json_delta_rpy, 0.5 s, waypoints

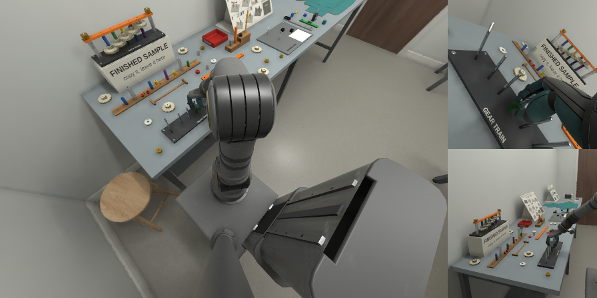R 381 -130 45, 5 5 -100, 96 27 6, 10, tips 11 28 104, 20 52 106, 6 51 105. Base. Camera -18 113 551, 31 -32 -90, -72 -69 0

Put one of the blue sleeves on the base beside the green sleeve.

{"arm": {"position": {"x": 36.5, "y": 24.9, "z": 80.1}, "rotation": {"roll": -0.2, "pitch": 0.8, "yaw": -2.3}, "grip": 0.29, "thumb": {"thumb_x": 0.5, "thumb_y": -6.6, "thumb_z": 0.0}, "index": {"index_x": 0.1, "index_y": 5.0, "index_z": 0.0}, "middle": {"middle_x": 0.0, "middle_y": 6.0, "middle_z": 0.0}}, "base": {"forward": -0.1, "left": 0.0, "turn_left": 0.0}}
